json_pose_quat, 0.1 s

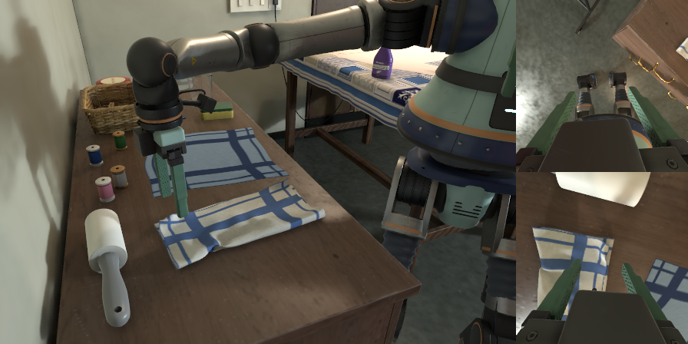R 484 -516 50, 0 1 -100, -55 -84 -1, 63. L 344 -18 257, 0 0 -100, 0 -100 0, 80. Camera 900 -176 398, -80 -35 -50, -40 92 -1
{"right": {"position": [0.484, -0.516, 0.050], "rotation": [0.006, -0.959, 0.284, 0.001], "gripper": 0.063}, "left": {"position": [0.344, -0.018, 0.257], "rotation": [0.000, 1.000, 0.001, 0.000], "gripper": 0.080}}

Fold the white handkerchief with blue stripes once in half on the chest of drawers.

{"right": {"position": [0.469, -0.505, 0.087], "rotation": [0.004, -0.954, 0.299, 0.002], "gripper": 0.070}}
